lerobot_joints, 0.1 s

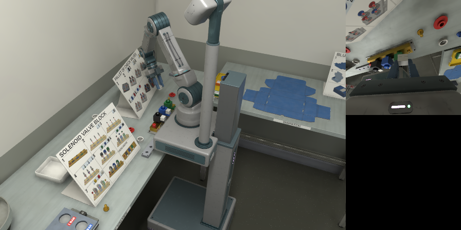R joints 17 33 -19 112 2 65 -18, 352 -213 152, -48 16 -86, -31 -95 0, 25. Torso joints 612. Base. Camera -400 1230 1148, 33 -73 -60, -90 -43 1
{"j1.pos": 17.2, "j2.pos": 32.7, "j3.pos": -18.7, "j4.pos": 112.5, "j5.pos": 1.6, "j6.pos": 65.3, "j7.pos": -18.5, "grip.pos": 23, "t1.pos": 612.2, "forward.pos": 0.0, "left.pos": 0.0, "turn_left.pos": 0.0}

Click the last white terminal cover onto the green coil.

{"j1.pos": 17.2, "j2.pos": 32.8, "j3.pos": -18.7, "j4.pos": 112.4, "j5.pos": 1.7, "j6.pos": 65.2, "j7.pos": -18.5, "grip.pos": 12, "t1.pos": 612.2, "forward.pos": -38.8, "left.pos": 0.0, "turn_left.pos": 0.0}
